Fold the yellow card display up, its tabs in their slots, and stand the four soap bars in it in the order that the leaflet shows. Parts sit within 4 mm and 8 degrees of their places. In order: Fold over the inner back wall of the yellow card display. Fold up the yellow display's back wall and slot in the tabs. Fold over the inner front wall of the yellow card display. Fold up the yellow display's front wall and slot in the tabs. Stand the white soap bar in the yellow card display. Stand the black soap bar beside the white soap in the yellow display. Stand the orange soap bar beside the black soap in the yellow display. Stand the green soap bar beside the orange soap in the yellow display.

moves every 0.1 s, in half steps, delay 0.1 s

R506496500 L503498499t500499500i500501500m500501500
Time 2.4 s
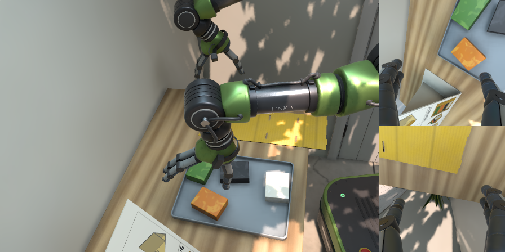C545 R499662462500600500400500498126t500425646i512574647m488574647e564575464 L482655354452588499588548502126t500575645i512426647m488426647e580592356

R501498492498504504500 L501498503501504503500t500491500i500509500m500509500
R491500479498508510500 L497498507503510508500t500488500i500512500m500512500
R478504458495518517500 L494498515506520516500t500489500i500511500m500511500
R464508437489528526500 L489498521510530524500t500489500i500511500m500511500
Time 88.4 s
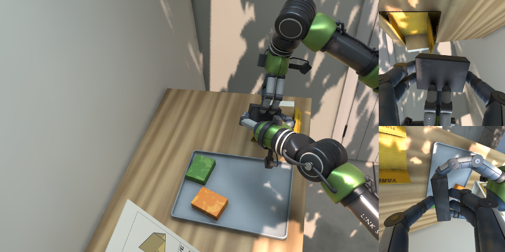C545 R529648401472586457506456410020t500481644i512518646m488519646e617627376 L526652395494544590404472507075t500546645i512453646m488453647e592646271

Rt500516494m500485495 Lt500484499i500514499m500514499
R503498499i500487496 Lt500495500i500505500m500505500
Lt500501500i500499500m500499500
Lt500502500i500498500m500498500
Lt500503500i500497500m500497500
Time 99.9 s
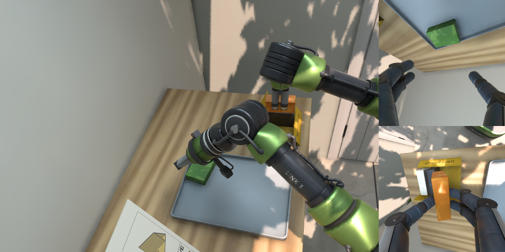C545 R541654414506597523476524406019t500482644i512518646m488519646e614628366 L480657376472578555420512442093t500556646i512445646m488445647e568642297

R504502500505502498500t500516495i500485495m500486495 L446524488471462481500
L456526492471462481500
L466528494471462481500
L474528495473462482500
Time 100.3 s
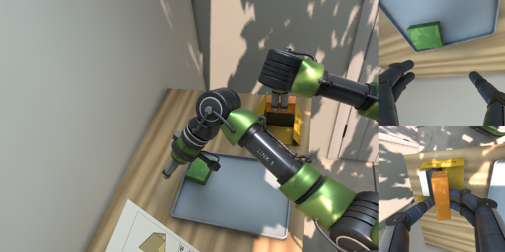C545 R541655415507596526475527407020t500482645i512518646m488518646e614628365 L470662374471589536435509424094t500556646i512445646m488445647e558636307

L479528498472464484500
L487524499476470485500
L494520500481476488500
hold
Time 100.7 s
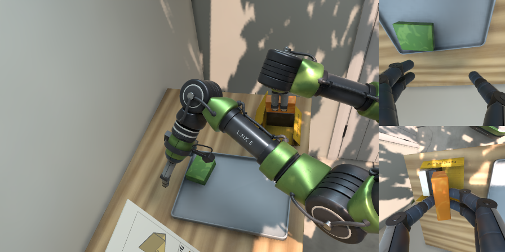C545 R541655415507596526475527407020t500482645i512518646m488518646e614628365 L467667374474595517452503413094t500556646i512445646m488445647e550628317

L503504499494492498500
hold
hold
hold
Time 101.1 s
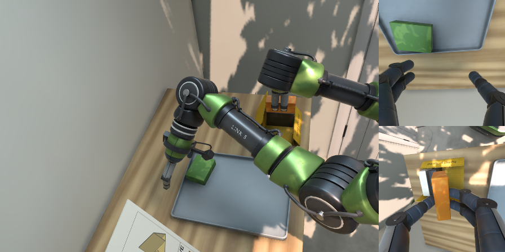C545 R541655415507596526475527407020t500482645i512518646m488518646e614628365 L466668373475596512456500410094t500556646i512445646m488445647e547625320

R502510501499500502500
R501526503
R503550503497502503500
R500570504496502505500
R501576503496502505500
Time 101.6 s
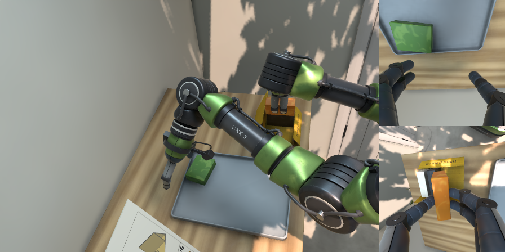C545 R541659415507596526475526407020t500482645i512518646m488518646e615628365 L466668373475596512456500410094t500556646i512445646m488445647e547625320

R501574503
R502566501
R504556502499500502500
R504544500
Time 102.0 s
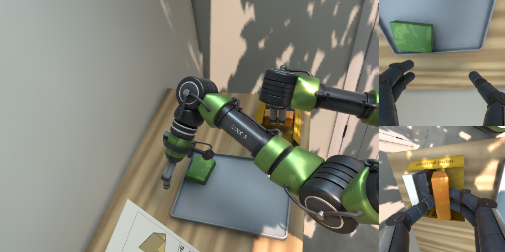C545 R540671415505597524474524407020t500482645i512518646m488518646e617629365 L466668373475596512456500410094t500556646i512445646m488445647e547625320

R504532502
R503520499
R503512499t500512495i500489496m500489496
Rt500504499i500496499m500496499
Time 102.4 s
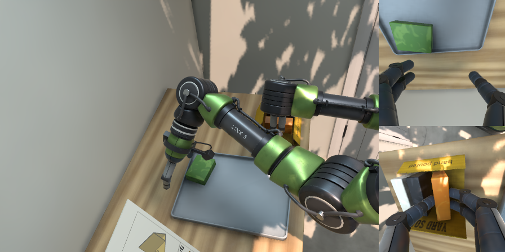C545 R541677416505597523473524407020t500482645i512518646m488518646e617630365 L466668373475596512456500410094t500556646i512445646m488445647e547625320

Rt500499500i500501500m500501500
Rt500498500i500502500m500502500
Rt500497500i500504500m500504500
hold
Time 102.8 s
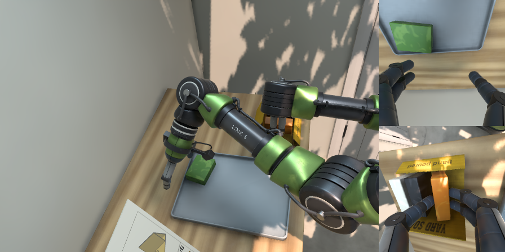C545 R541678415505597524473524407023t500479645i512520646m488520646e617630365 L466668373475596512456500410094t500556646i512445646m488445647e547625320

L503498499
Rt500499500
Rt500499500i500501500
R502492501
